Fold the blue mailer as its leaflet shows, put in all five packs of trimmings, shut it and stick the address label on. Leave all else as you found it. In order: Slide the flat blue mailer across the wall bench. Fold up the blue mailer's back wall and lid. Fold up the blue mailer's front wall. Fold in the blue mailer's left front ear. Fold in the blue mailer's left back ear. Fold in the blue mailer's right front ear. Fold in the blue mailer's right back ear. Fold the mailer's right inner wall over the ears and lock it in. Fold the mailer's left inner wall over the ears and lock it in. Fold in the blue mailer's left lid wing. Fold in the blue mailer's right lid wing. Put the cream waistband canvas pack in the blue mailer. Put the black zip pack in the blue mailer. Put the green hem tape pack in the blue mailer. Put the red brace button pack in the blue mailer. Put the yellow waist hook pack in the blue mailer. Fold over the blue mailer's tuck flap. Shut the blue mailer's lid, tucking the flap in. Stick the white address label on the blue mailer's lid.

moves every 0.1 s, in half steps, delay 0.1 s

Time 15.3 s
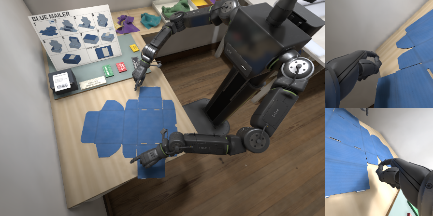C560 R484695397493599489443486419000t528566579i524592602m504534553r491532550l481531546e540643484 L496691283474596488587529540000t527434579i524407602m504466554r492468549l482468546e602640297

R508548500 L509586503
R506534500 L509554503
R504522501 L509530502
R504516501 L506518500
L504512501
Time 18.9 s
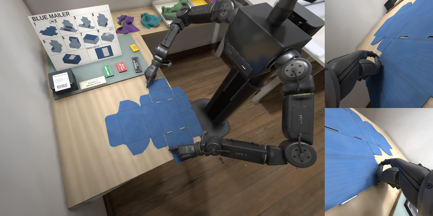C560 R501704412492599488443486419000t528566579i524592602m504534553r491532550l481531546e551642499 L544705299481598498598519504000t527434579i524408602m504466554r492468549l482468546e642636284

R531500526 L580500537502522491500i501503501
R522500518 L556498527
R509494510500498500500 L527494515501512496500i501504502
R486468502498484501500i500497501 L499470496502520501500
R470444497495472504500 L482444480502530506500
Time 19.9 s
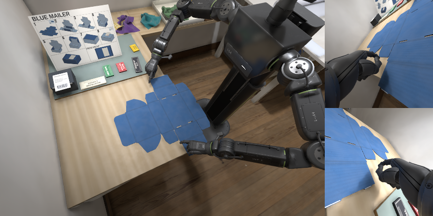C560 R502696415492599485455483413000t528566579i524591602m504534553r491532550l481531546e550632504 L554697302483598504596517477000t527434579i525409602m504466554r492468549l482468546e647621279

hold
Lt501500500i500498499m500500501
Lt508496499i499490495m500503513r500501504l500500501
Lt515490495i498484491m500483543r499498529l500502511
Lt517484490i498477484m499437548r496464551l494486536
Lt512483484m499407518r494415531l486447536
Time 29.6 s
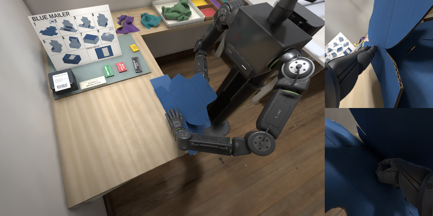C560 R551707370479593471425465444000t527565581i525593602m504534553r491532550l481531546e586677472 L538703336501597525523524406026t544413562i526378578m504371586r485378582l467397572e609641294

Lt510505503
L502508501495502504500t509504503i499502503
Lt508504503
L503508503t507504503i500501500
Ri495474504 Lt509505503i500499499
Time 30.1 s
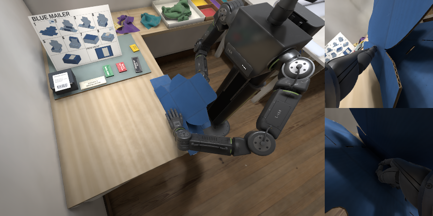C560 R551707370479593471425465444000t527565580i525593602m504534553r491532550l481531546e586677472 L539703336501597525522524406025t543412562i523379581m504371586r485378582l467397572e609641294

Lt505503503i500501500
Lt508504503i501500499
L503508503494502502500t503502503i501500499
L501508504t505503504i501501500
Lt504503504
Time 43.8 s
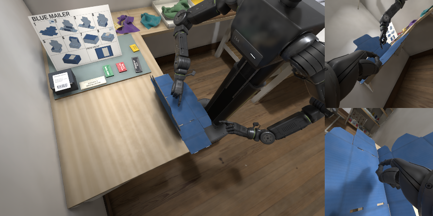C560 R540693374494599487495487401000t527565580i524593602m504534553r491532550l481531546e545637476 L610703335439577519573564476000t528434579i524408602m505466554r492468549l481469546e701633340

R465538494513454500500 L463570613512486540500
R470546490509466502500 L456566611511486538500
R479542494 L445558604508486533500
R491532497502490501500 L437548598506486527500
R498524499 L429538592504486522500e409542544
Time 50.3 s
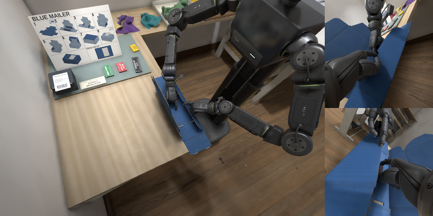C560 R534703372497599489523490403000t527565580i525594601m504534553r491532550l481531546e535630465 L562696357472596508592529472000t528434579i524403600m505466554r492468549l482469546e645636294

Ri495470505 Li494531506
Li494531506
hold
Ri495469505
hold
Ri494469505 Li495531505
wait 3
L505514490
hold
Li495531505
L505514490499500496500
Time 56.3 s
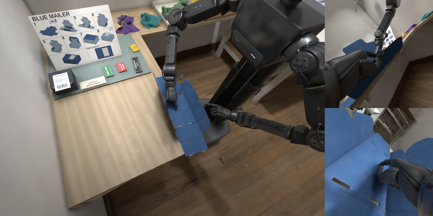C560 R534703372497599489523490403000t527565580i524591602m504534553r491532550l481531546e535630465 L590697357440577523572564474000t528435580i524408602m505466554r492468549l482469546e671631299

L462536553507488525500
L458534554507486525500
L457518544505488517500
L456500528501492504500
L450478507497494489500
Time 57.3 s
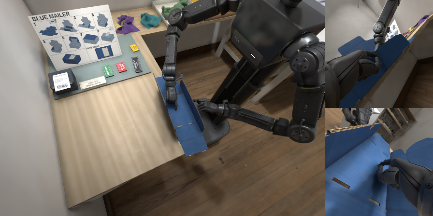C560 R534703372497599489523490403000t527565580i524592602m504534553r491532550l481531546e535630465 L570698364437576515574565481000t528435580i525409602m505466554r492468549l482469546e667646312

L449504484496502478500i499498499
L470510490497500484500
L484512494497500489500i499498499
Ri498477504 L491510497i498498500
L493508498498498494500i498499500
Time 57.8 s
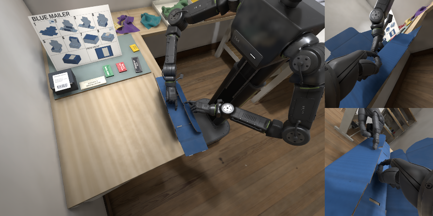C560 R534703372497599489523490403000t527565580i524592602m504534553r491532550l481531546e535630465 L562699361449585514582553478000t528435580i525408602m505466554r492468549l482469546e659646309

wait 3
Li497499500
Ri499477503
hold
hold
L493508498i497500500
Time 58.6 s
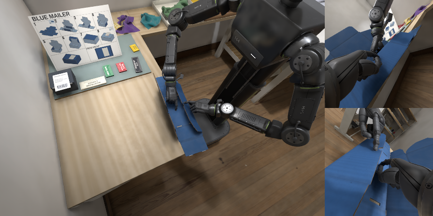C560 R534703372497599489523490403000t527565580i524592602m504534553r491532550l481531546e535630465 L562699361449585514582552478000t528435580i525407602m505466554r492468549l482469546e658646308

Ri499477504
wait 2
Li496499500
Ri499477505 L495508497
hold
Ri499476505
L494510495
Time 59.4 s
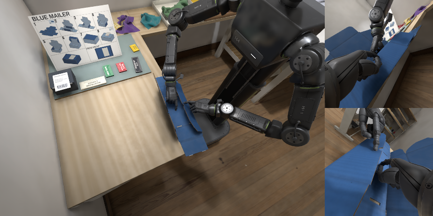C560 R534703372497599489523490403000t527565580i524592602m504534553r491532550l481531546e535630465 L561699361449585514582552478000t528435580i524408602m505466554r492468549l482469546e658646308

L494510495498498494500
hold
hold
L493510498
hold
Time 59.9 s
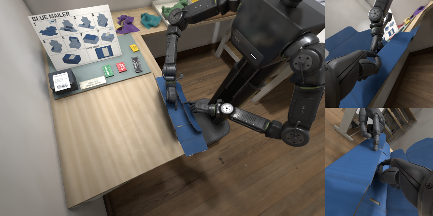C560 R534703372497599489523490403000t527565580i524592602m504534553r491532550l481531546e535630465 L561699361450585514582552477000t528435580i524407602m505466554r492468549l482469546e657646308

L493510496
Ri500477504
Li496500499
hold
hold
L493510498
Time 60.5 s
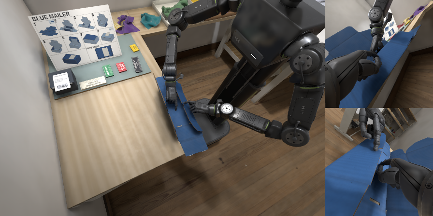C560 R534703372497599489523490403000t527565580i524592602m504534553r491532550l481531546e535630465 L561699361450585514582552477000t528435580i524407601m505466554r492468549l482469546e657646308

Li496499500
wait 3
Li496499500
Li496499501
hold
Li496500501
Li496501500
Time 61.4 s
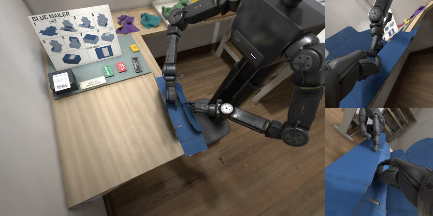C560 R534703372497599489523490403000t527565580i524592602m504534553r491532550l481531546e535630465 L561699361450585514582552477000t528435580i524407602m505466554r492468549l482469546e657646308

Ri500478504 Li496502500
Li496501500
hold
L494512495
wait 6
Li496502501
hold
hold
L516498506502496508500e541508532
L538488514506496519500e591514573
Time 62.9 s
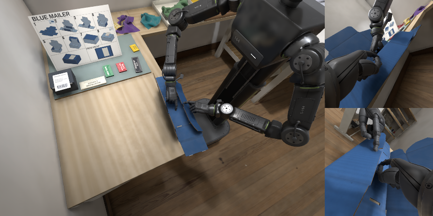C560 R534703372497599489523490403000t527565580i524592602m504534553r491532550l481531546e535630465 L561699361450585514582552477000t528435580i524407602m505466554r492468549l482469546e657646308

L556492519507496523500e601510580
Ri498478504 L562504519504498522500e566496541
L560512520504498522500e525486499
L558512512504502522500i499501500
L561512501505508517500
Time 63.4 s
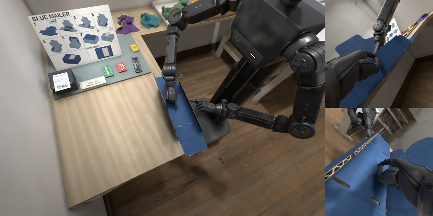C560 R534703372497599489523490403000t527565580i525593602m504534553r491532550l481531546e535630465 L570698364437576516574565481000t528435580i521408602m505466554r492468549l482469546e671647317

L565506479503516510500i503499499
Ri498478504 L565498451500524500500
L561490432497528490500i503499500
L558486422495530485500
L548488436496526487500i501500500
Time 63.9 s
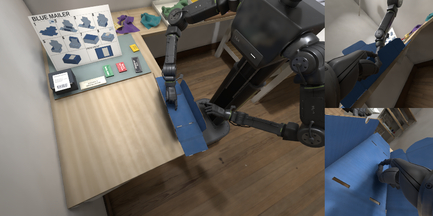C560 R534703372497599489523490403000t527565580i525592602m504534553r491532550l481531546e535630465 L583698358435572524567569473000t528435580i523408602m505466554r492468549l482469546e670636303

L530492460
L513496481499508496500
Ri498478504
L500500500
hold
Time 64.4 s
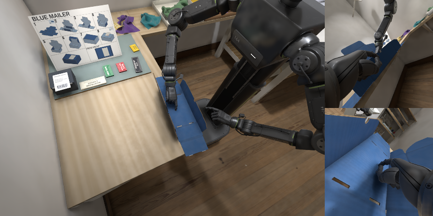C560 R534703372497599489523490403000t527565580i525592602m504534553r491532550l481531546e535630465 L590697350443576530568564464000t528435580i524408602m505466554r492468549l482469546e669626294

hold
hold
L510502476495508489500
L519504453488516481500
Ri498478504 L524506432484522474500
L523508424481524470500
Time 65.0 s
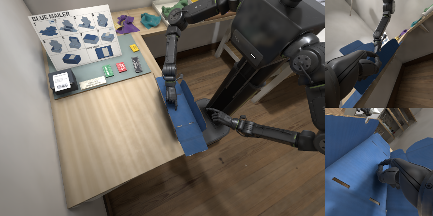C560 R534703372497599489523490403000t527565580i524592602m504534553r491532550l481531546e535630465 L591697347448580530569560460000t528435580i524408602m505466554r492468549l482469546e668622291

L518516405476528463500
L506524388472528460500
L479526400476520470500
L450526431484510482500
L432520460493508492500
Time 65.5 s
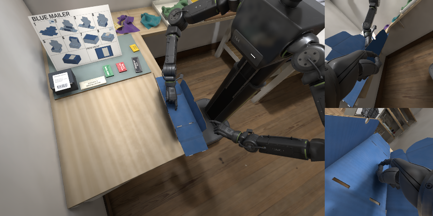C560 R534703372497599489523490403000t527565580i524592602m504534553r491532550l481531546e535630465 L594701327473593523571536439000t528435580i524408602m505466554r492468549l482469546e661610283

L422514471497512497500
L420504476498524499500
L417496479500538500500
L417492487500548500500
Ri498479505 L418490497498552499500
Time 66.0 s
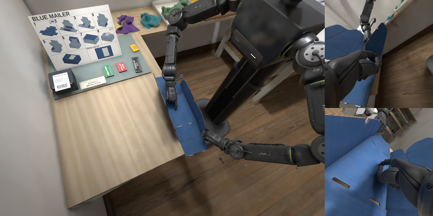C560 R534703372497599489523490403000t527565580i524592602m504534553r491532550l481531546e535630465 L579704320479595524563532429000t528435580i525408602m505466554r492468549l482469546e645612281

L419490514498554499500
L421494528498556499500i498498500
L428496545500560500500e374510533
Ri498479504 L436498559500562500500i498497499
L452500571500564500500
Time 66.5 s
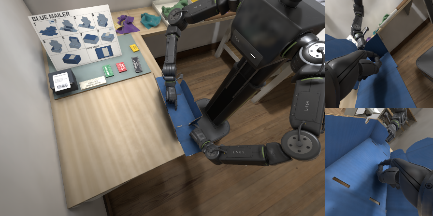C560 R534703372497599489523490403000t527565580i524592602m504534553r491532550l481531546e535630465 L563703323490595530530531410000t528435580i524409603m505466554r492468549l482469546e621614285

L468502574500562500500
L484502557500544500500i500497499
L493500533500524500500
L500500513
L501500502500500500500i501498499
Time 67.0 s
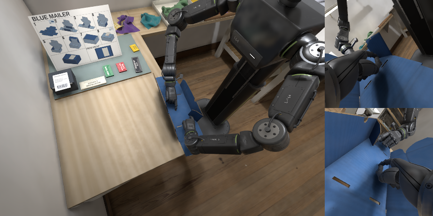C560 R534703372497599489523490403000t527565580i525593602m504534553r491532550l481531546e535630465 L557703335502595531495531405000t528435580i523407602m505466554r492468549l482469546e603616293

Ri497479504 L495498489500478500500
L488494474500458500500
L491496455502442499500i501500500
L499498442504436501500
Ri498478504 L514502435509434503500
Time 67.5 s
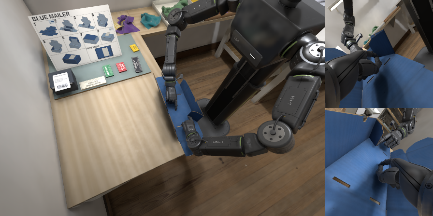C560 R534703372497599489523490403000t527565580i524593602m504534553r491532550l481531546e535630465 L555702332496595531512531406000t528435580i524406601m505466554r492468549l482469546e608616290

L528504433512432507500i500501500
L535504435513434509500
L535504435513436509500
L517504424513450509500
L493506412514468511500
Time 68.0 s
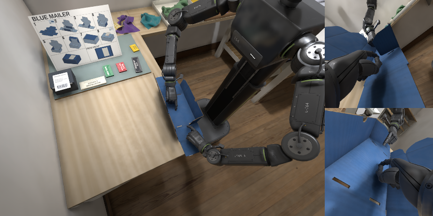C560 R534703372497599489523490403000t527565580i524592602m504534553r491532550l481531546e535630465 L559703318477592533552540425000t528435580i524407602m505466554r492468549l482469546e628618284

L465508404512484511500
L443510406510492512500
L421512425
L405514449503500503500
Ri498479505 L410512498
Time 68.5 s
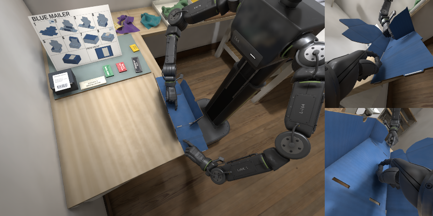C560 R534703372497599489523490403000t527565580i524592602m504534553r491532550l481531546e535630465 L552704300466587536560550437000t528435580i524407602m505466554r492468549l482469546e624625289

L423510548
L449506561
L473502543
hold
hold
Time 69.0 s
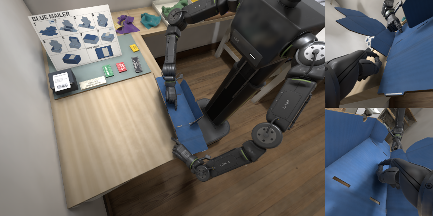C560 R534703372497599489523490403000t527565580i524593602m504534553r491532550l481531546e535630465 L538706304466587537559550437000t528435580i524407602m505466554r492468549l482469546e611630297

L499500502
Ri498479504
L506500505
L524498512
Ri497479504 L544496520e548476465
L555490530497500497500
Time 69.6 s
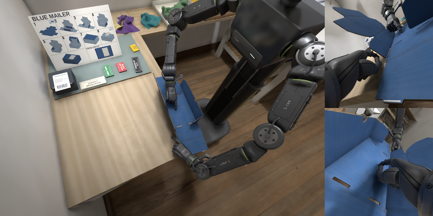C560 R534703372497599489523490403000t527565580i524592602m504534553r491532550l481531546e535630465 L538706306466587537559550437000t528435580i524407602m505466554r492468549l482469546e613629296

L557486537491500490500
L554480547482500482500
Ri498479504 L547476553479500479500i500501501
L536474558482498480500
L523478564485496486500
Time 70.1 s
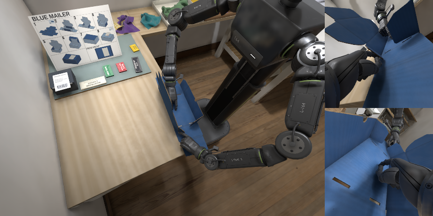C560 R534703372497599489523490403000t527565580i524592602m504534553r491532550l481531546e535630465 L550704313473592529563539433000t528435580i523408602m505466554r492468549l482469546e625619286

L505486567491494492500i502499500
L491496567497492497500i502499499
L473502562500490500500i502499499
L466506554502492499500
L473504535i502497499
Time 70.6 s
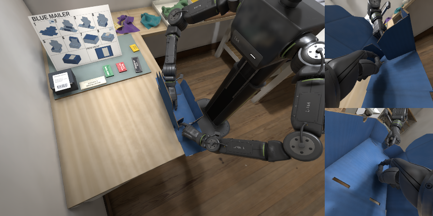C560 R534703372497599489523490403000t527565580i524592602m504534553r491532550l481531546e535630465 L551701326478595521569531435000t528435580i524410603m505466554r492468549l482469546e625616284

L486502517500498500500i502496499
Li501496499
Ri498479504 L502492501i500497499
L513462502500498500500i500497499
L521430502i499497499
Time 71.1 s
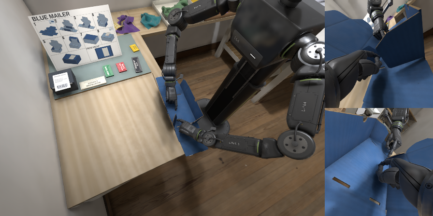C560 R534703372497599489523490403000t527565580i524592602m504534553r491532550l481531546e535630465 L548702330477595521570531436000t528435580i526407602m505466554r492468549l482469546e623617285

L525408499i499499499
L524400497
L522396496
L520404496i499501500
L511434497
